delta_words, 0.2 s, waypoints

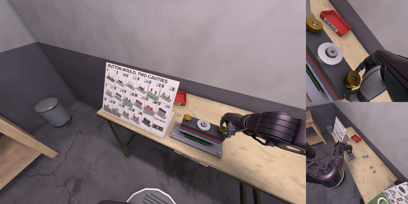R 287 407 235, 0 100 0, 13 0 99, 27, tips 13 12 104, 12 67 106, 5 37 62, -8 34 54, -18 34 49. Base. Camera 560, 0 72 69, 100 0 0

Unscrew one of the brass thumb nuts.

R away 1 cw 34 open 1t499500500i500501500m500500499r500500501l500500501 B500500500
